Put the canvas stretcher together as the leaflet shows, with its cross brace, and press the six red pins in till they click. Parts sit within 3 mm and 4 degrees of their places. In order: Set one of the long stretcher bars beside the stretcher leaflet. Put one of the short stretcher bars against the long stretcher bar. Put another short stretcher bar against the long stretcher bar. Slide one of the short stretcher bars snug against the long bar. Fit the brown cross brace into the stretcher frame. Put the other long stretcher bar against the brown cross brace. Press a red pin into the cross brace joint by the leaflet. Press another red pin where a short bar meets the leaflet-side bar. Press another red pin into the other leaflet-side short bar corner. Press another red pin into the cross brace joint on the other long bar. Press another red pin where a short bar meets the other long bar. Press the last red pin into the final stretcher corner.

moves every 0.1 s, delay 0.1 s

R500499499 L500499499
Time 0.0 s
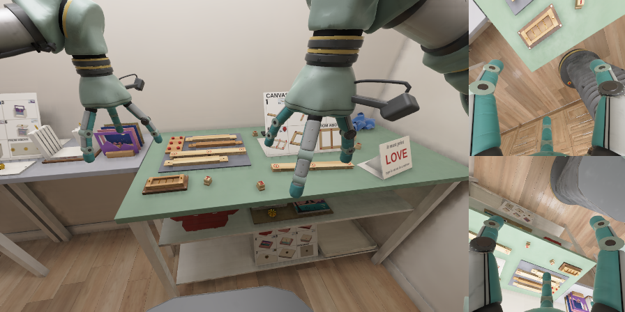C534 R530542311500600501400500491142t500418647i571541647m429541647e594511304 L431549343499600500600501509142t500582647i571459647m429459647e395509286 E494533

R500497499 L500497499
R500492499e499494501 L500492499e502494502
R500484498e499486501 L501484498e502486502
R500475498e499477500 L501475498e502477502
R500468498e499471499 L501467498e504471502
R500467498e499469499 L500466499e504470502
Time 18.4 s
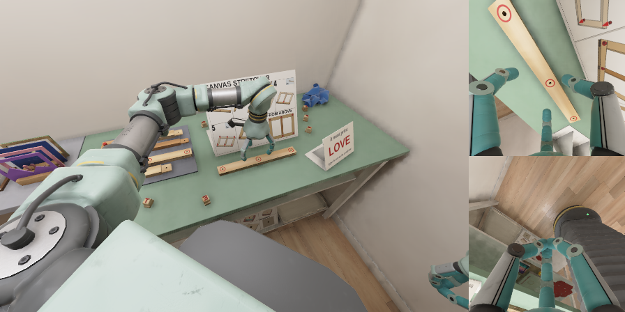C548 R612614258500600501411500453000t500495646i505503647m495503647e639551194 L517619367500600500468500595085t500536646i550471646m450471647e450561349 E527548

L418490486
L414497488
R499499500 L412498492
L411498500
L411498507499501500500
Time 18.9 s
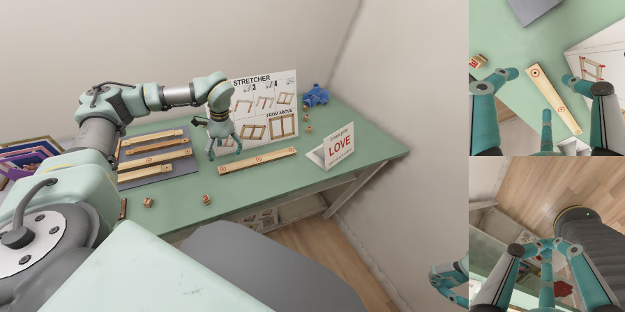C548 R612614258500600501411500453000t500495646i505503647m495503647e640551194 L485615363500600500468500595085t500536646i550471646m450471647e420558343 E527548

L413499514
L415501519
L416501523
L416500527
L417498532
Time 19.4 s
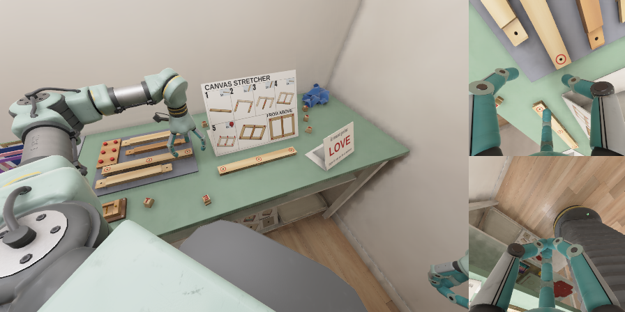C548 R612614258500600501411500453000t500495646i505503647m495503647e640551194 L452616369500600499469501595085t500536646i550471646m450471647e396556329 E527548

L420496537
L423496543501501501500
L427497548
L433500550
L440505550
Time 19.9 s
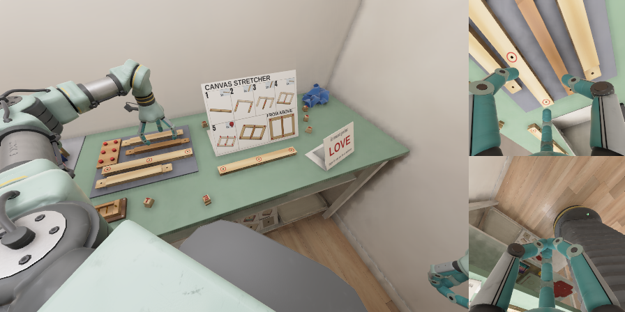C548 R612614258500600501411500453000t500495646i505503647m495503647e640551194 L422615386500600498469501595085t500536646i550471646m450471647e389554323 E527548

L449516545
L458526538
L472533526
L484532515
L494523506
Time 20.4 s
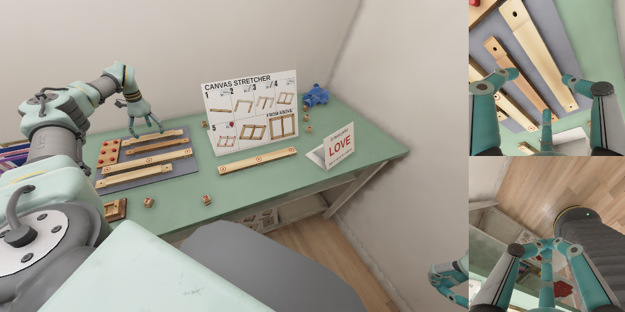C548 R612614258500600501411500453000t500495646i505503647m495503647e640551194 L403623401500600498469502595085t500536646i550471646m450471647e398557331 E527548

hold
hold
hold
hold
hold
hold
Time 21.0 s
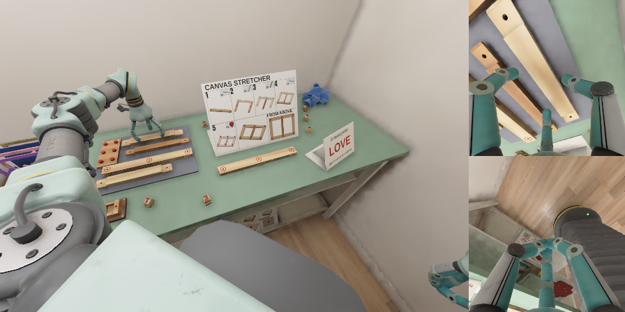C548 R612614258500600501411500454000t500495646i505503647m495503647e640551194 L402628402499600499470501595085t500536646i550471646m450471647e401560333 E527548

L501498498
L503497498
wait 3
L500499498
L500504498
L500510498
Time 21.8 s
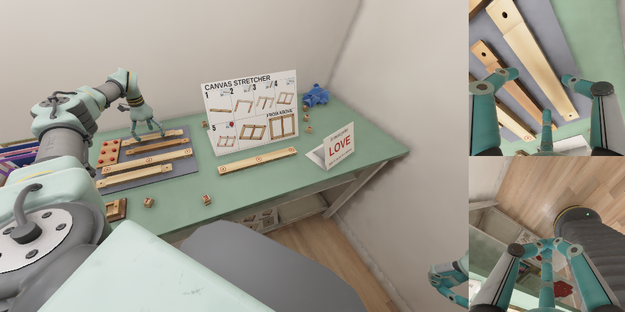C548 R612614258500600501411500453000t500495646i505503647m495503647e640551194 L403628402499600499470501595085t500536646i550471646m450471647e401560332 E527548

L500515499500500499500
L500517500
L500512500
L500506499
hold
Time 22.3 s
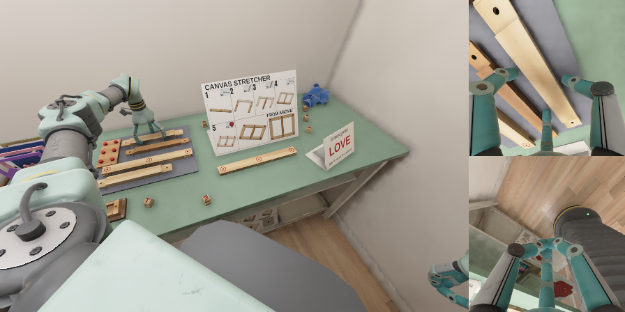C548 R612614258500600501411500453000t500495646i505503647m495503647e640551194 L403633402500600499470501595085t500536646i550471646m450471647e402562333 E527548

hold
hold
Lt500494502i490506500m510506500
hold
Lt500493501i490506500m510506500
Lt500490499i492505500m509505500
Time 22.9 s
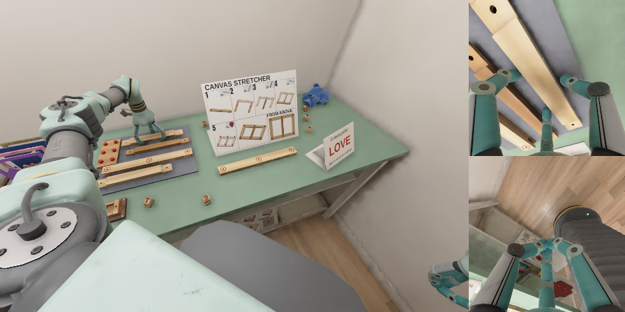C548 R612614258500600501411500453000t500495646i505503647m495503647e640551194 L403634402500600499470501595073t500532648i544474646m456475647e402563333 E527548

Lt500489498i493504500m508504500
Lt500489498i492505500m508505500
Lt500488497i493506499m508507499
Lt500487496i493509499m507509498
Lt500485495i494511498m507512498
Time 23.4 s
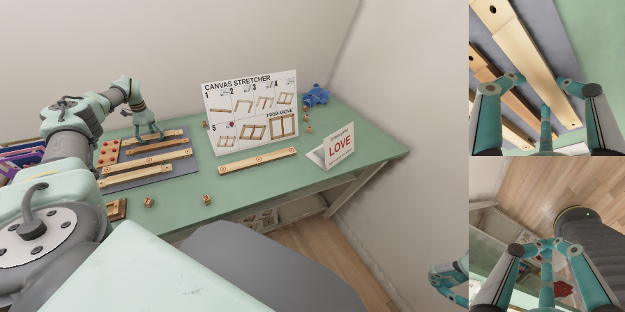C548 R612614258500600501411500453000t500495646i505503647m495503647e640551194 L403634402500600499470501595058t500526648i536476647m464476647e402563333 E527548

Lt500484494i494513498m506513498
Lt500483493
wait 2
L501486499
L501470498
L501447495
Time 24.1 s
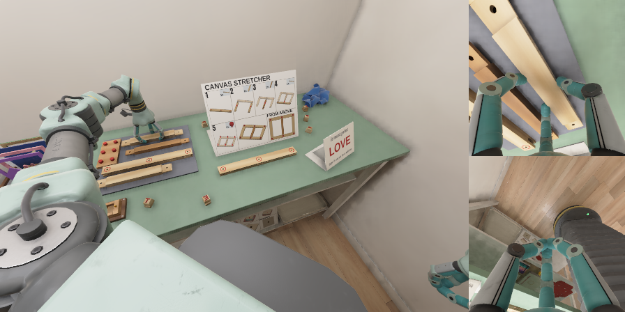C548 R612614258500600501411500453000t500495646i505503647m495503647e640551194 L403633402500600499470501595057t500526648i535477647m465477647e402562333 E527548

L500429489
L501421479
L502422467
L503439450
L504458435
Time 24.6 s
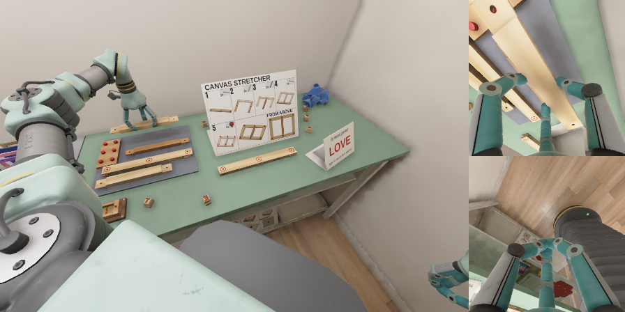C548 R612614258500600501411500453000t500495646i505503647m495503647e640551194 L403609398500600500470500595057t500526648i535477647m465477647e394551328 E527548

L510476423499499500500
L519488416499497500500
L533494419499494500500
L548497427499489500500
L563498445499484499500
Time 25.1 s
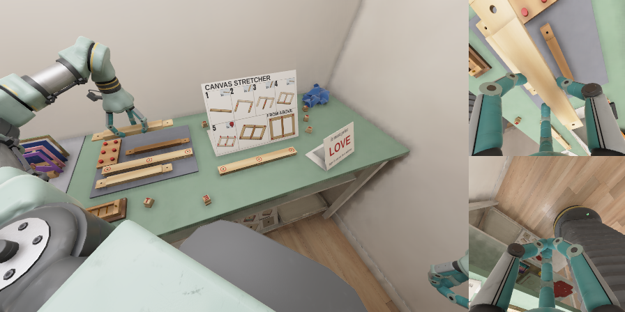C548 R613614258500600501411500453000t500495646i505503647m495503647e640551194 L408598371500600500467500595056t500526648i535477647m465477647e377549308 E527548

L576499464499480499500
L584499478499478499500
Re501500501 L589500485499477499500e537495550
L590500487499477499500e544495553
L589500487499476499500
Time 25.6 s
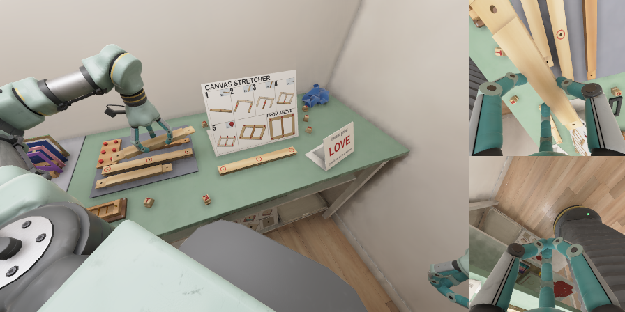C548 R613614258500600500411500454000t500495646i505503647m495503647e640551195 L436598356500600500445500583056t500526648i535477647m466477647e380549314 E527548

L588501487500476500500
L589501486500476500500
L590500487500476500500
L589499489500476499500
L589498491500476499500
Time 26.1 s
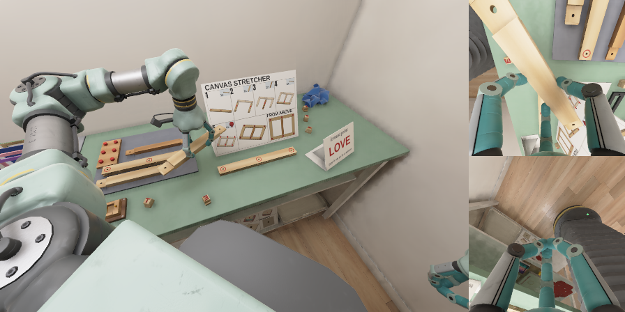C548 R612614258500600501411500454000t500495646i505503647m495503647e640552194 L471599352499600499422500562056t500526648i535477647m466477647e403549335 E527548

L589499490500476499500
L589498489500476499500
L589497487500476499500
L588496488500476499500
L588496491500476499500
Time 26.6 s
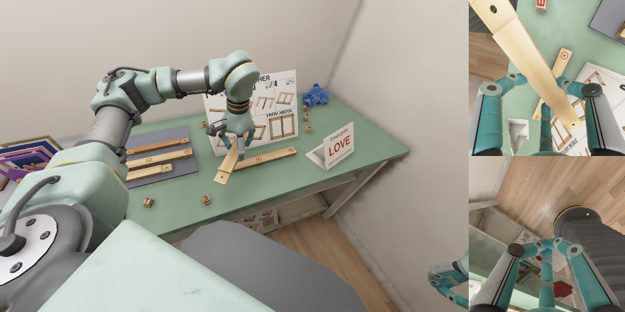C548 R612614258500600501411500453000t500495646i505503647m495503647e640552194 L506599348500600499406500534056t500526648i535478647m466478647e436552348 E527548

L588496492500476499500
L588497491500476500500
L589498490501476500500
L589500489501476500500
L587507489501477499500
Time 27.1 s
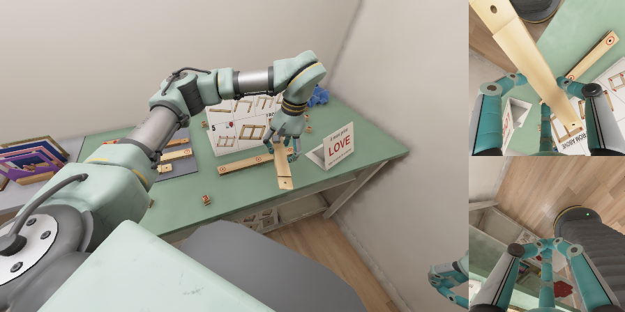C548 R612614258500600501411500453000t500495646i505503647m495503647e639552194 L541598345500600498400500501056t500526648i535478647m466478647e471552348 E527548

L583516489501478499500
L571534491501481499500
L556552493501485499500
L536567496501490499500
L520575500501494499500
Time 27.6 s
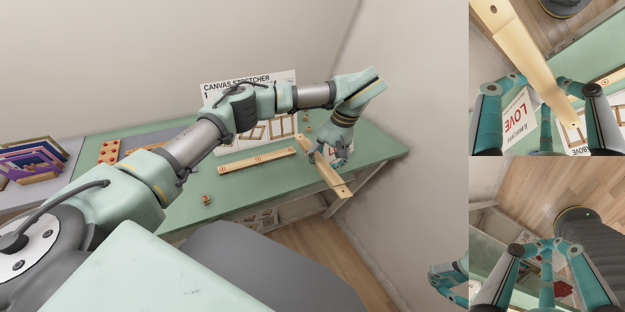C548 R612614258500600501411500453000t500495646i505503647m495503647e639552194 L572607341500600499404499473056t500526648i535478647m466478647e502556335 E527548

L508567502
L501552502
L499531500
L498515499
hold
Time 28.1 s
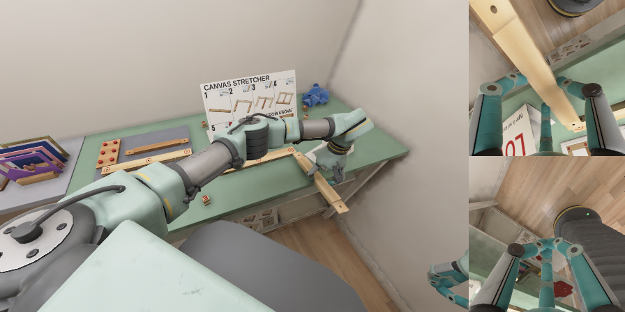C548 R612614258500600501411500453000t500495646i505503647m495503647e639552194 L578631341500600499405500468056t500526648i535478647m466478647e508571328 E527548

hold
L498499500
hold
L498500501
L497504502500499499500
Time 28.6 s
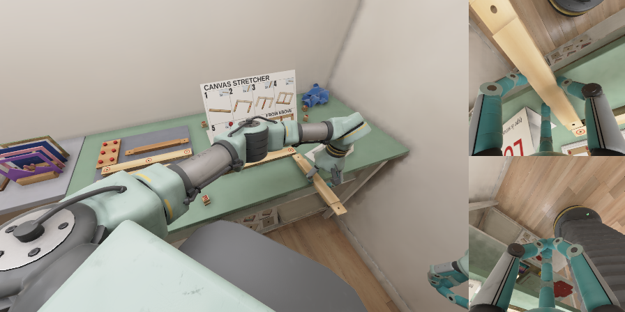C548 R612614258500600501411500453000t500495646i505503647m495503647e639552194 L578632341500600500405500468056t500526648i535478647m466478647e508572328 E527548

L497508503
L497509503
L498508504
L497505504
L497502506
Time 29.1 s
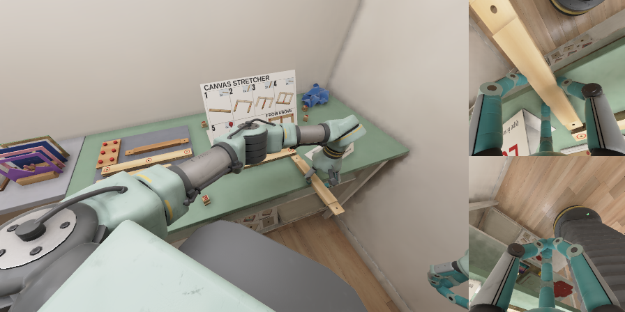C548 R612614258500600501411500453000t500495646i505503647m495503647e639552194 L577636342501600500406501467056t500526648i535478647m466478647e507574327 E527548

L495500507
L494500510
L493500511
L492501512
L491501514
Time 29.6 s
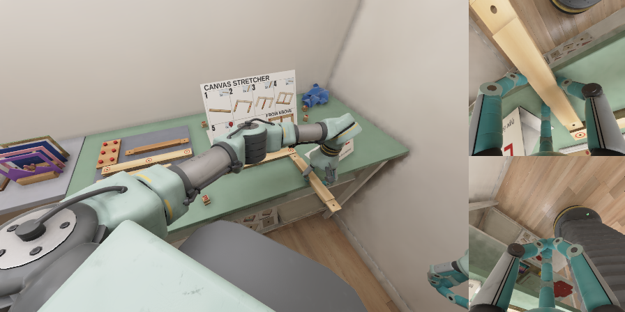C548 R612614258500600501411500453000t500495646i505503647m495503647e639552194 L576636346501600500405501467056t500526648i535478647m466478647e507574328 E527548

L490501515
L490501516
L492501514
L493500512
L495500508
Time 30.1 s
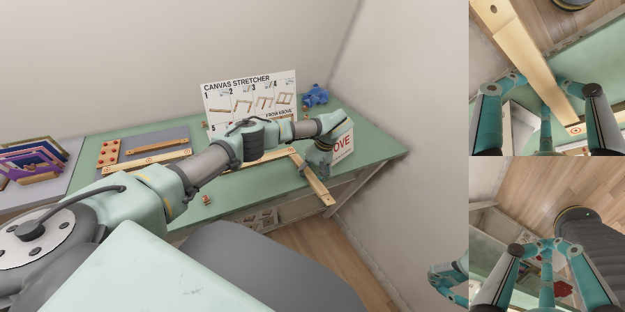C548 R612614258500600501411500453000t500495646i505503647m495503647e639552195 L574636352501600500406501467056t500526648i535478647m466477647e506573329 E527548

L496500505
hold
hold
hold
Lt500508499i510494501m490494501
Lt500505498
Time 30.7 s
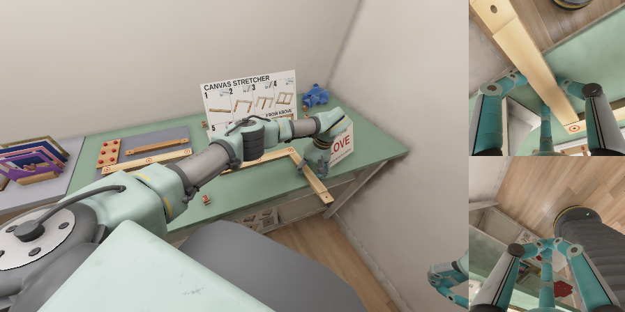C548 R612614258500600501411500453000t500495646i505503647m495503647e639552195 L573636353501600500406501467056t500526648i535478647m466477647e506573329 E527548

Lt500505498i510494501m490494501
Lt500508499i510494500m489494500
Li508496499m491497499
Lt500505501i506499499m494499499
Lt500501501i502501499
